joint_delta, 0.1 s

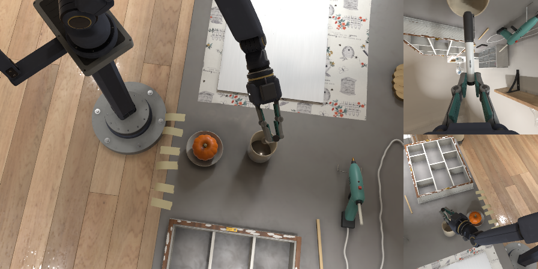R joints -62 48 -25 107 -91 40 150, 603 206 241, 84 -33 -43, 36 93 -1, 16. Camera 727 -106 1255, -22 16 -96, 61 80 0

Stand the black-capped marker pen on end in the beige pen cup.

R513507518498489510511484
